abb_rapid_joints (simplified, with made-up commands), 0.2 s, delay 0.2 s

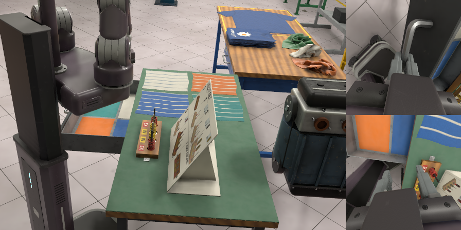R joints -48 21 40 95 1 24 -17, 296 80 1033, 0 0 -100, 90 -43 0, 52. L joints 80 97 13 62 46 41 -79, 216 460 739, 40 -41 -82, 57 -58 58, 12. Torso joints 869. Base. Camera -600 -1136 1732, 61 61 -51, 73 -68 6
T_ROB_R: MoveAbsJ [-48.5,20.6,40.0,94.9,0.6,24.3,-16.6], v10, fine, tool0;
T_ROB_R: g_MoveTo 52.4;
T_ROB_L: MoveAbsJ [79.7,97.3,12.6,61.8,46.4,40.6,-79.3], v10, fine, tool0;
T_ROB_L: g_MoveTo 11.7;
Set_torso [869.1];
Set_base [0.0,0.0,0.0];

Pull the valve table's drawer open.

T_ROB_R: MoveAbsJ [-48.5,20.6,40.0,94.9,0.6,24.3,-16.5], v10, fine, tool0;
T_ROB_L: MoveAbsJ [81.2,97.7,11.8,60.9,44.9,41.3,-78.9], v40, fine, tool0;
T_ROB_L: g_MoveTo 0.0;
